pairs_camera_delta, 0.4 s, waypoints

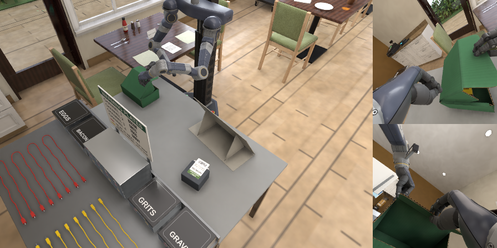R -278 -380 1799, -70 59 -39, -7 -61 -79, 0, tips 15 41 124, 24 54 125, 7 54 126, -10 42 56, -22 42 51. L -282 -270 1669, -15 62 77, 94 33 -8, 0, tips 16 -50 121, 25 -47 124, 6 -46 123, -10 -43 56, -22 -42 51. Base. Camera 2035, 0 -67 -75

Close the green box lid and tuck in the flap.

R: position x=+3 y=+10 z=+17 rotation rx=-0.3 ry=-0.3 rz=+0.2 thumb thumb_x=+5 thumb_y=+35 thumb_z=-19 index index_x=-4 index_y=-16 index_z=-7 middle middle_x=-2 middle_y=-18 middle_z=-11 ring ring_x=+0 ring_y=-1 ring_z=+1 little little_x=+0 little_y=+0 little_z=+0 | L: position x=-71 y=-30 z=+54 rotation rx=-2.1 ry=+1.8 rz=-4.9 grip=+1 thumb thumb_x=+4 thumb_y=-25 thumb_z=-16 index index_x=-7 index_y=+14 index_z=-7 middle middle_x=-2 middle_y=+12 middle_z=-8 ring ring_x=+0 ring_y=+0 ring_z=+0 little little_x=+0 little_y=+0 little_z=+0 | base forward=+0 left=+0 turn_left=+0.0
